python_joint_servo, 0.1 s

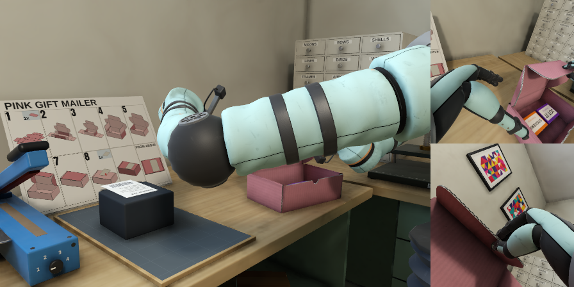R joints 82 28 -90 100 2 -121 147, 582 15 1002, 97 2 -25, 25 0 97, 0, tips 14 34 104, 18 43 105, 6 44 105. L joints 45 66 -27 89 132 -55 33, 572 225 975, -16 -83 -53, -98 18 0, 81, tips 13 11 103, 18 -88 105, 4 -90 105. Torso joints 206. Base. Camera -162 688 1118, 86 -48 -17, -49 -87 1
right.servo_j([1.435, 0.487, -1.579, 1.754, 0.042, -2.116, 2.572])
right.gripper.move(0.000)
right.move_thumb(0.014, 0.034, 0.104)
right.move_index(0.018, 0.043, 0.105)
right.move_middle(0.006, 0.044, 0.105)
left.servo_j([0.790, 1.144, -0.478, 1.558, 2.309, -0.961, 0.570])
left.gripper.move(0.081)
left.move_thumb(0.013, 0.011, 0.103)
left.move_index(0.018, -0.088, 0.105)
left.move_middle(0.004, -0.090, 0.105)
torso.move(0.206)
base.move(0.000, 0.000, 0.000)

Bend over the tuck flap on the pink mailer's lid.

right.servo_j([1.409, 0.457, -1.611, 1.676, -0.036, -2.126, 2.618])
right.move_thumb(0.018, 0.060, 0.089)
right.move_index(0.015, 0.023, 0.094)
right.move_middle(0.004, 0.032, 0.098)
left.servo_j([0.792, 1.142, -0.478, 1.554, 2.310, -0.963, 0.570])
left.move_thumb(0.014, 0.011, 0.103)
left.move_index(0.018, -0.090, 0.105)
